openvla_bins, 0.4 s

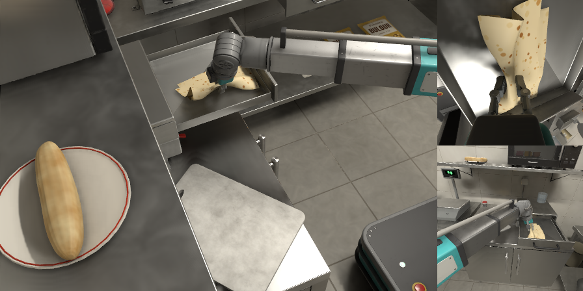R 3 -169 1318, -11 30 95, -37 -90 24, 18. Camera 1055, -8 -61 -79

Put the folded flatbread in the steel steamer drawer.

130 132 111 158 117 133 190
